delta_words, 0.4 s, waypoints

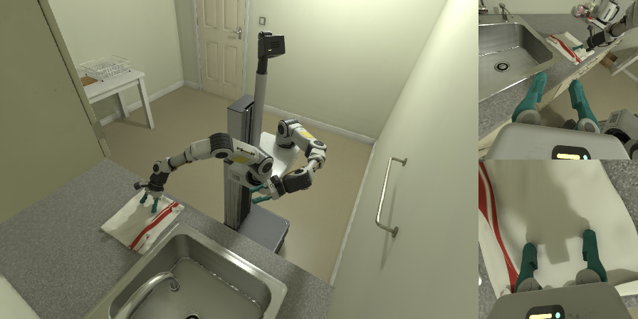R -393 911 713, -36 81 -46, -78 0 62, 72. L 83 724 628, -93 35 -13, -16 -4 99, 36. Camera 1837, 2 65 76, 100 -3 0

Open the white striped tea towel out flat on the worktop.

R right 19 down 2 away 48 tipaway 0 close 1 L right 0
